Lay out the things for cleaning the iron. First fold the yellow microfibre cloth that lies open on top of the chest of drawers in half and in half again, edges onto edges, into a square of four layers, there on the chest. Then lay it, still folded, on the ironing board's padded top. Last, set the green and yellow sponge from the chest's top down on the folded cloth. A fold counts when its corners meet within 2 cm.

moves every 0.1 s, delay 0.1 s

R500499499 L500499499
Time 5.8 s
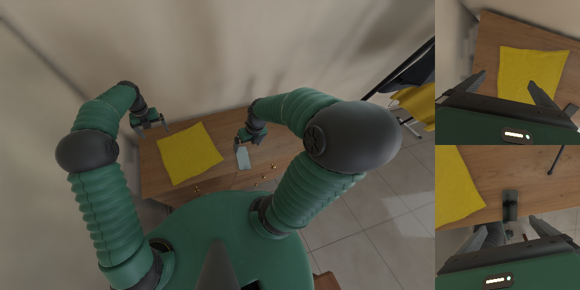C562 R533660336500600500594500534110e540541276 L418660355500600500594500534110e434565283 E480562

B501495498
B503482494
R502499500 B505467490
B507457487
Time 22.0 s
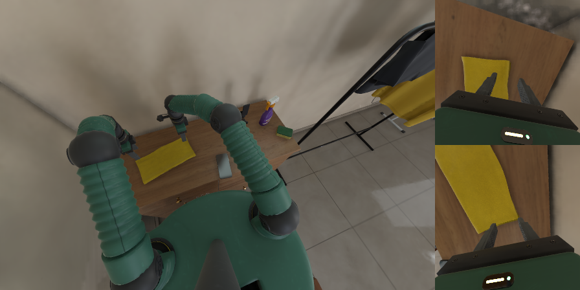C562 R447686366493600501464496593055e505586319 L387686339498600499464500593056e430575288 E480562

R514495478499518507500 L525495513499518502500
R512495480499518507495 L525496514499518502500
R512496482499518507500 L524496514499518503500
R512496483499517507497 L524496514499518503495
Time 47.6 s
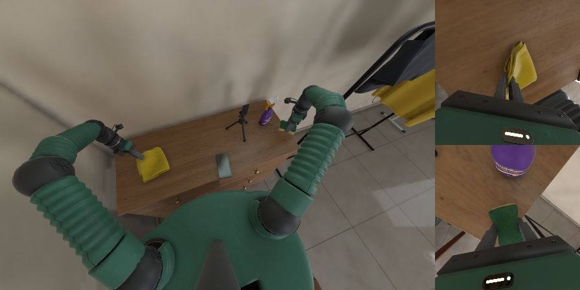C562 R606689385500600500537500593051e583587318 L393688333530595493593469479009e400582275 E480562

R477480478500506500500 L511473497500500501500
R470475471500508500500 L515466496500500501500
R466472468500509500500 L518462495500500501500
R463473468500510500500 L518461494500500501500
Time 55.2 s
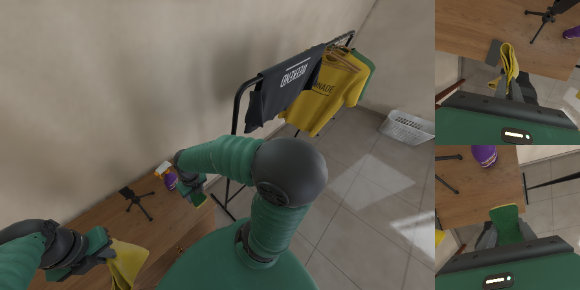C549 R473659316500600499574500567051e519543276 L414642261500600499573501568009e458542204 E457549

B494477471
B491465456
B488456444
B486451437
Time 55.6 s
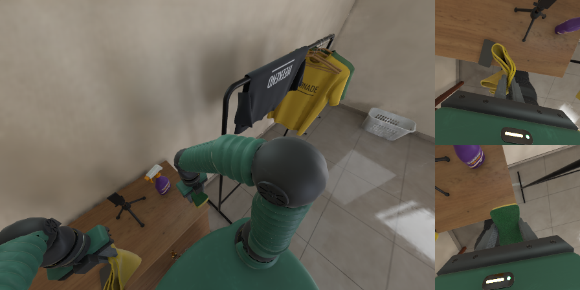C549 R476659319502600501574498568051e526543282 L418643264501600501573499568009e465542210 E457549

B485449434
B485451436
L498499495501501500500 B487457442
B489465453
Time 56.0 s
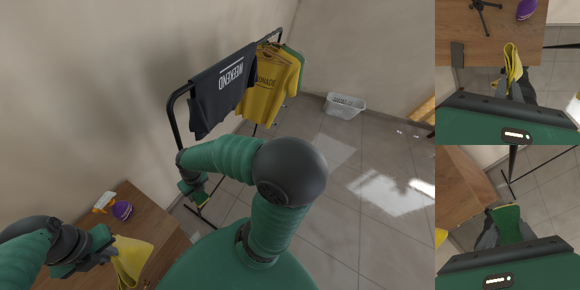C549 R474660317500600499574501567051e521543277 L416642262500600499573501569009e460542205 E457549

B492475467
B496487482
B499492493
L495500495501501499500 B500486494
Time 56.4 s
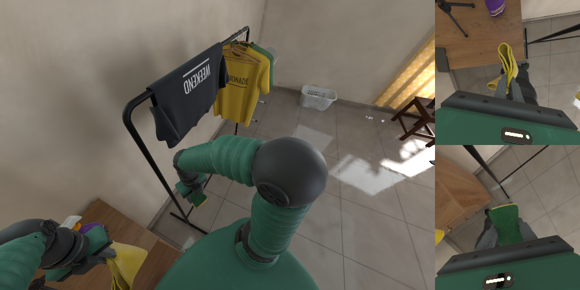C549 R472659315500600499574501567051e518543276 L414641261499600499573501568009e457542204 E457549

B500472489
B499459483
B499449479
B498443476
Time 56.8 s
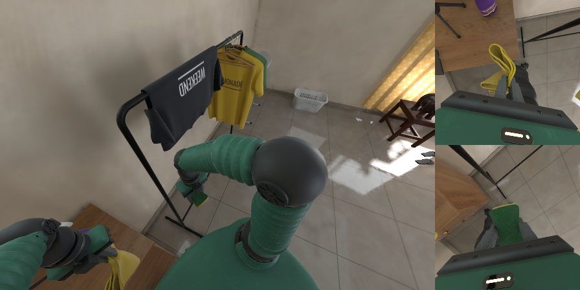C548 R476659319502600501574498568051e527543283 L418643264501600501573498568009e465542210 E457549

L507497505499501501500 B498441474
B498443475
B498449477
B498458481
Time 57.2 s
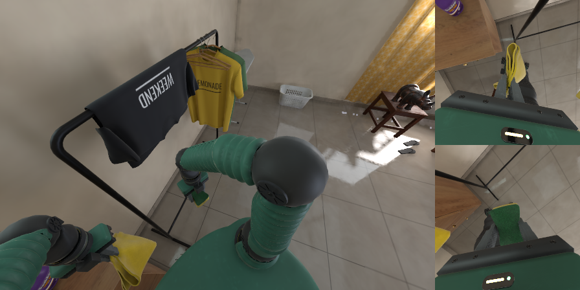C549 R474660317500600499574501567051e521543277 L416641262500600499574501568009e460542205 E457549

B499469486
L495500494 B500481491
B500492497
B498494500
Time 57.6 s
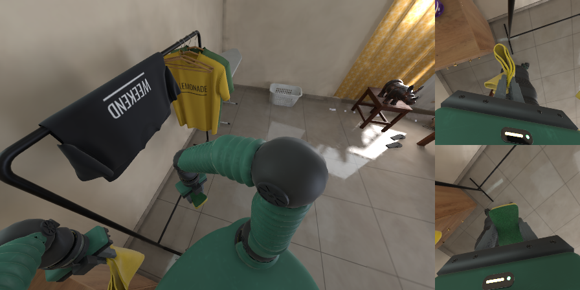C549 R472659316500600499574501567051e519543276 L414641261499600499573501568009e458542204 E457549

B495489501
B492480502
B490472502
B487465502
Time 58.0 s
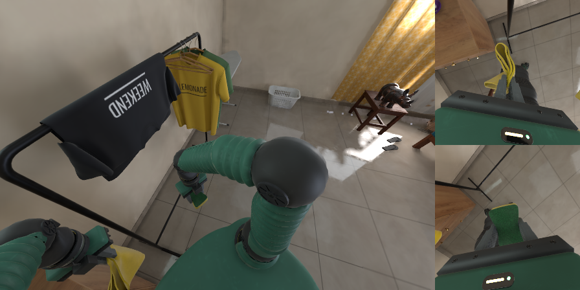C549 R475659317501600500574499568051e526543280 L416643262501600500573499568009e464542208 E457549

B485460502
B483454503
B481450503
B479446503
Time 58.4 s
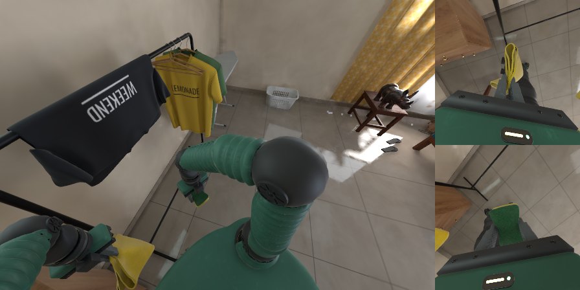C549 R475660318500600500574500567051e525543280 L417642263500600500574500568009e464542208 E457549

B478442504
B477439504
B476437504
B475435504
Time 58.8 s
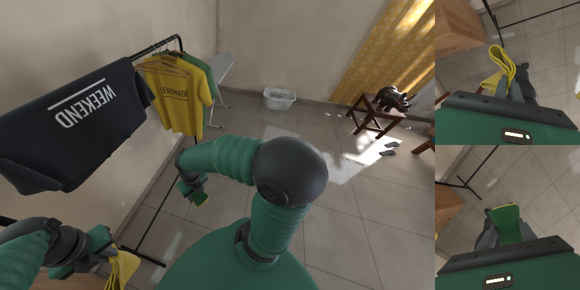C549 R475659318501600500574500567051e523543279 L416642263500600500573500568009e461542207 E457549

B475435504
B476436504
B476437503
B477440503
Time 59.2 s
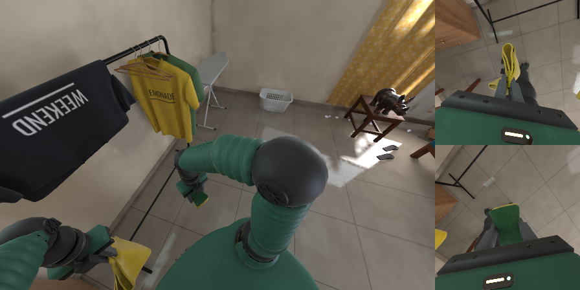C549 R474659317500600500574500567051e521543278 L416642262500600500573500568009e460542206 E457549

B478443504
B480446504
B482451503
B483457502
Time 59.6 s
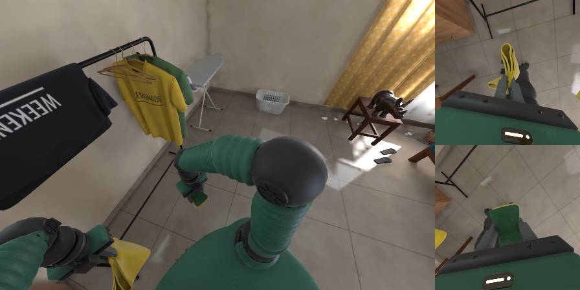C549 R474659317500600500574500568051e524543279 L415642262500600500573500568009e462542207 E457549

B485462502
B488468502
B491475501
B493483501
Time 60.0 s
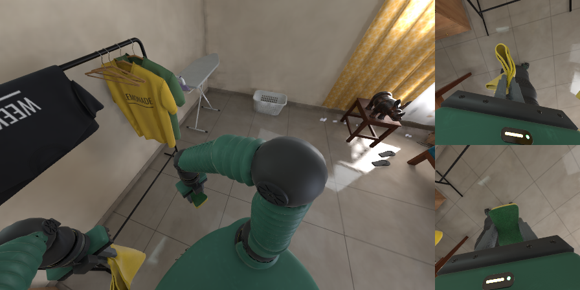C549 R473659317500600500574500567051e522543278 L415642262500600500574500568009e460542206 E457549

B496490501
hold
B501498500
B502495501
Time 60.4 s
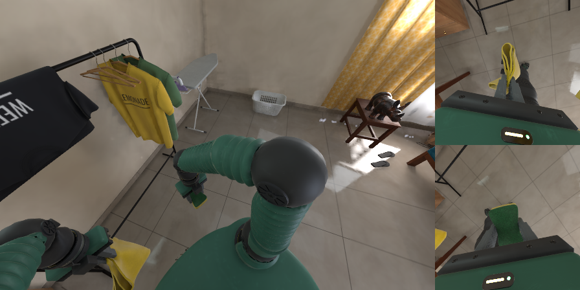C549 R473659316500600500574500567051e520543277 L415642262500600500574500568009e458542205 E457549

B504491502
B505488502
B506484503
B507481503
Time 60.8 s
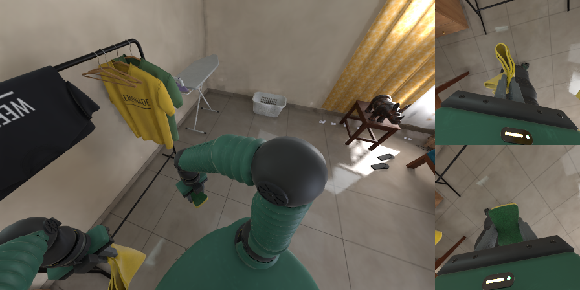C549 R474659318501600500574499567051e523543280 L416642263500600500574500568009e461542208 E457549

B509478504
B510475505
B511472505
B513469506
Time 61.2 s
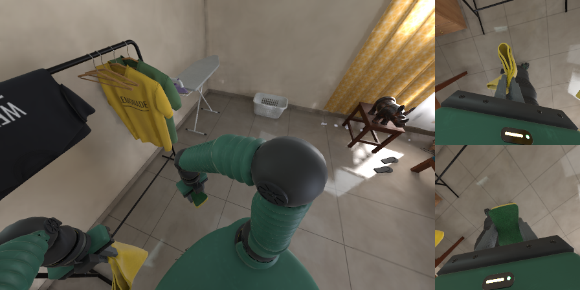C549 R474659317500600500574500567051e522543279 L416642263500600500574500568009e461542207 E457549

B514466506
B515463506
B516460507
B517457508
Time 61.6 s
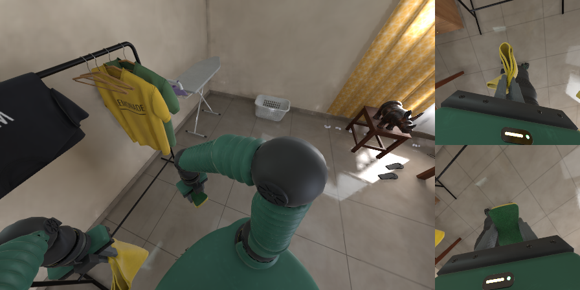C549 R474659317501600500574500567051e522543279 L416642263500600500574500568009e461542207 E457549

B518454509
B519452509
L502498501500499500500 B520450509
B521448509
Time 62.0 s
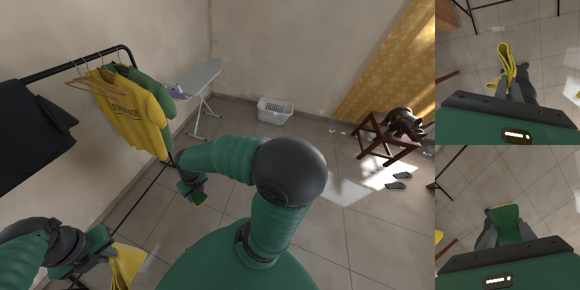C549 R474659318501600500574500567051e523543282 L416642263500600500574500567009e462542210 E457549

B521446510
B522444510
B524441511
B524439511
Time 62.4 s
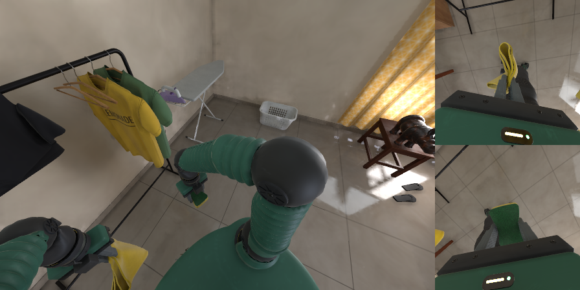C549 R474659317501600500574500567051e523543282 L416642263500600500573500568009e462542210 E457549

B524438511
B526437511
B526436512
B526435512
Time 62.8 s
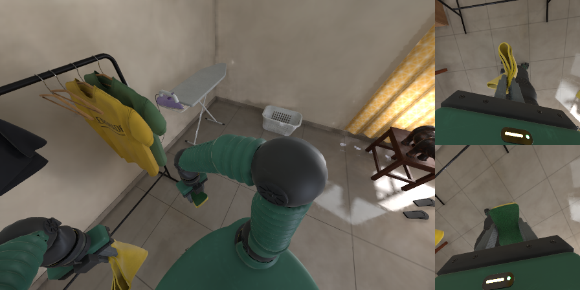C549 R474659317500600500574500567051e523543282 L416642263500600500574500568009e462542210 E457549

B527434512
B527433512
B527432512
B528431513
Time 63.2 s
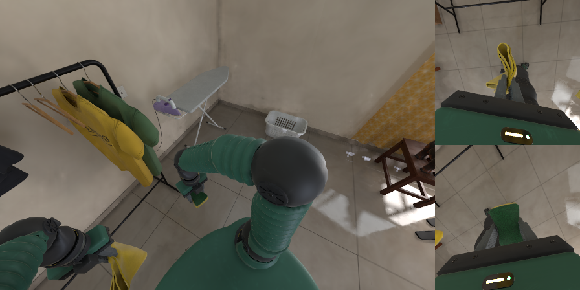C549 R474659317501600500574500567051e522543279 L416642263500600500574500568009e461542207 E457549

B528431513
B527431512
B528431512
B528432513
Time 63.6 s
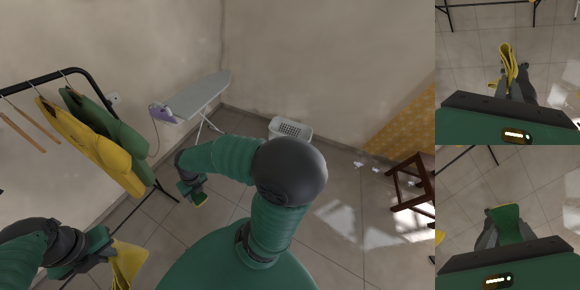C549 R474659317500600500574500567051e522543278 L416642263500600500574500568009e460542206 E457549

B527432513
L500499499500499500500 B527432512
B527433512
B527434512
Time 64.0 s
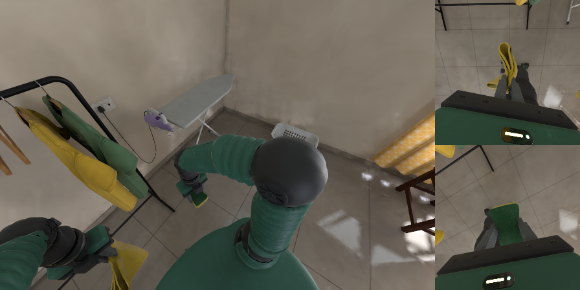C549 R474659317500600500574500567051e522543279 L416642263500600500574500568009e460542207 E457549

B526434512
B526436512
B526437511
B525438511
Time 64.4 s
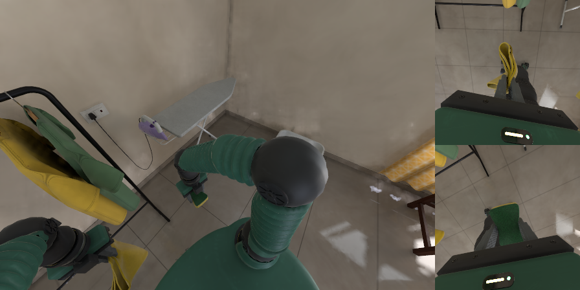C549 R474659317500600500574500567051e521543278 L416642262500600500573500568009e460542206 E457549

B524440511
B523442511
B522444510
B522446510
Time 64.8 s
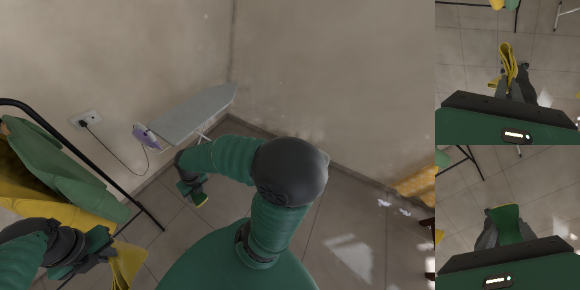C549 R474659317500600500574500567051e523543281 L416642262500600500573500568009e462542209 E457549

B521448510
B520450509
B519452508
B518455508
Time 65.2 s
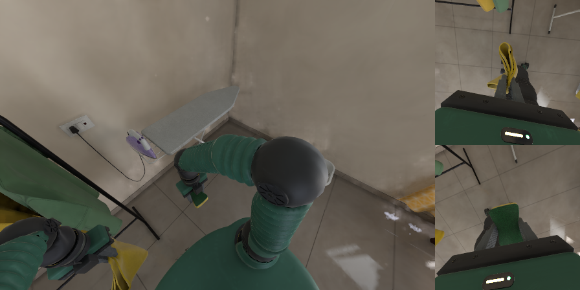C549 R474659317500600500574500567051e521543278 L416642262500600500573500568009e460542206 E457549

B517458508
B516460507
B514463507
B513466506
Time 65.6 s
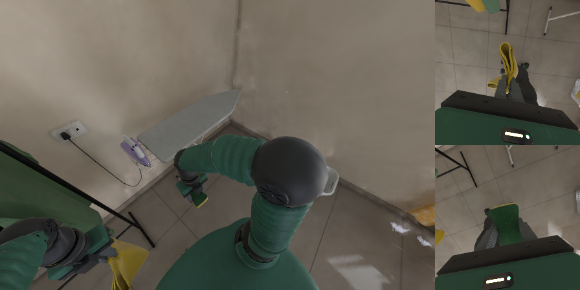C549 R474659317500600500574500567051e521543278 L416642262500600500573500568009e460542206 E457549

B512469505
B511472505
B510475505
B509478504
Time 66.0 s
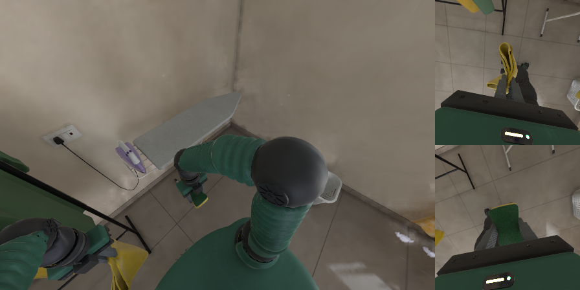C549 R474659317500600500574500567051e521543278 L416642262500600500573500568009e460542206 E457549

B507481503
B506485503
B505488502
B504491502
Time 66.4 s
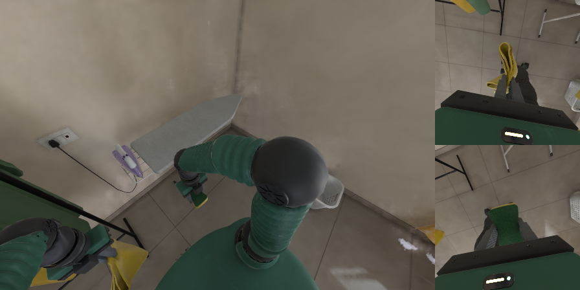C549 R474660317500600500574500567051e521543277 L416642262500600500573500568009e460542205 E457549

B502495501
hold
hold
hold
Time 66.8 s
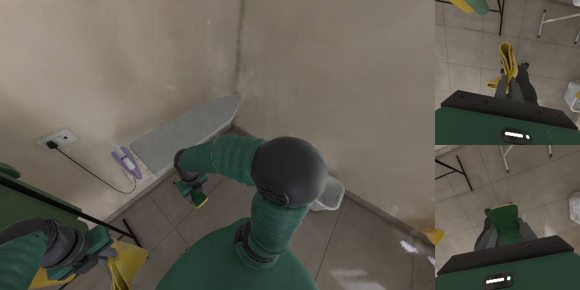C549 R474660316500600500574500567051e521543277 L415642262500600500573500568009e460542205 E457549

hold
hold
hold
hold
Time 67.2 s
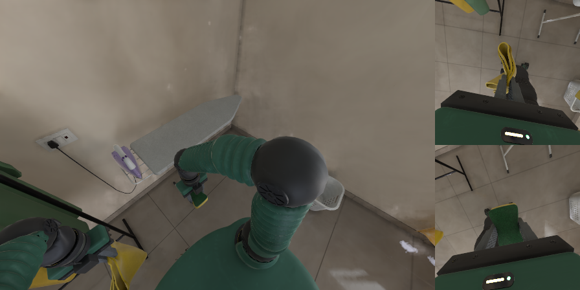C549 R474659317500600500574500567051e522543278 L416642263500600500573500568009e460542206 E457549

hold
hold
hold
hold
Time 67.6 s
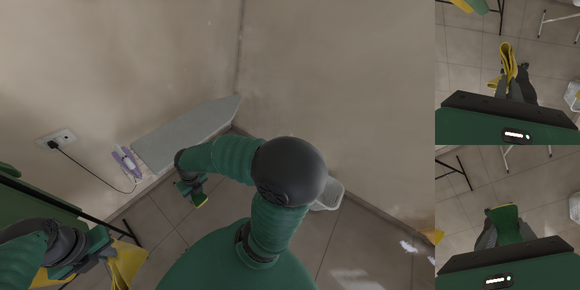C549 R474659317500600500574500567051e522543278 L416642263500600500573500568009e460542206 E457549

hold
hold
hold
hold
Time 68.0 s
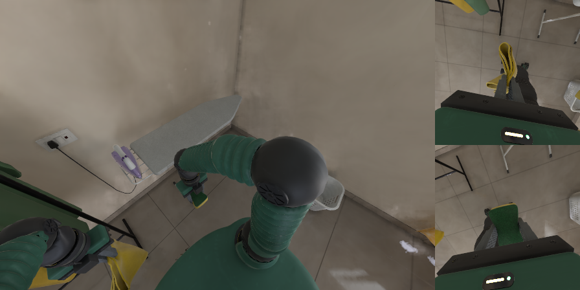C549 R474659317500600500574500567051e522543278 L416642263500600500573500568009e460542206 E457549

hold
hold
hold
hold
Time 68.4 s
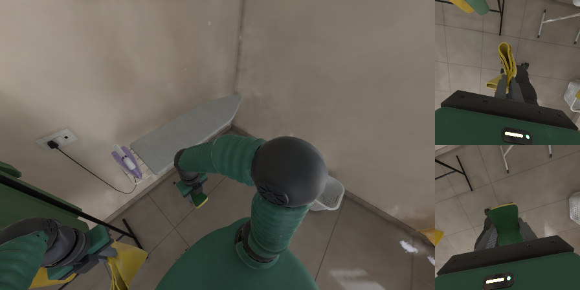C549 R474659317500600500574500567051e522543278 L416642263500600500573500568009e460542206 E457549

hold
hold
hold
hold
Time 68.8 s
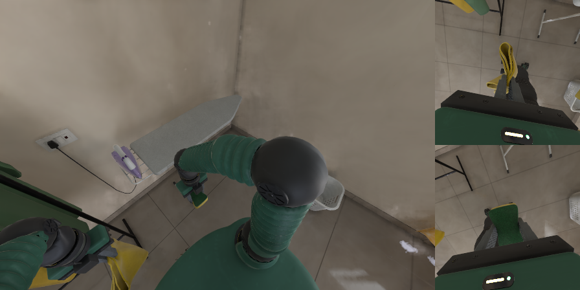C549 R474659317500600500574500567051e522543278 L416642263500600500573500568009e460542206 E457549

B502497500
B504492501
B507487501
B511481501
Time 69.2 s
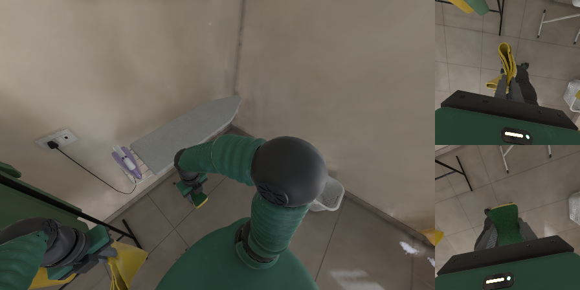C549 R474659318501600500574500567051e522543280 L416642263500600500573500568009e461542208 E457549

B514475502
B517470502
B519466502
B522462503
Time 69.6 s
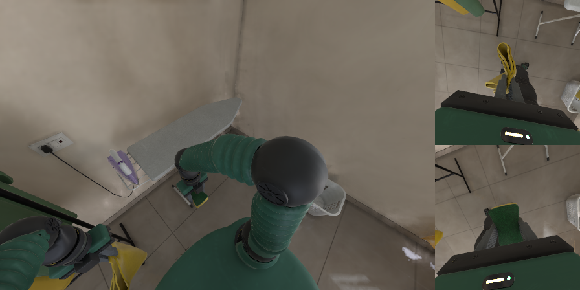C549 R475659318501600500574500567051e523543280 L417642263500600500574500568009e461542208 E457549

B524458504
B526454504
B528450503
B531446503
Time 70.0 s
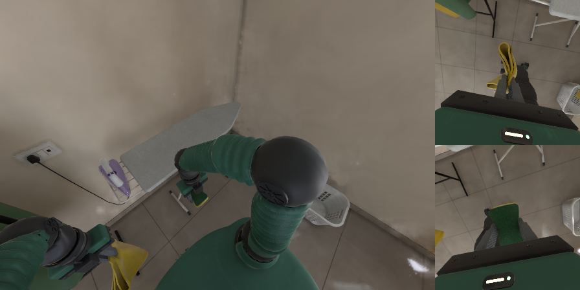C549 R474659318501600500574500567051e522543280 L416642263500600500573500568009e461542208 E457549

B532444504
B533442505
B534440505
B535439504
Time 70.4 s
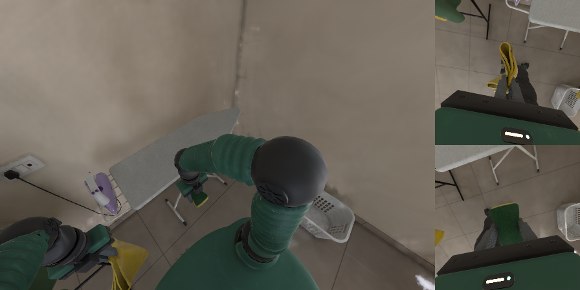C549 R474659317500600500574500567051e522543279 L416642263500600500573500568009e461542207 E457549

B535439504
B535438505
B535438505
B534439504
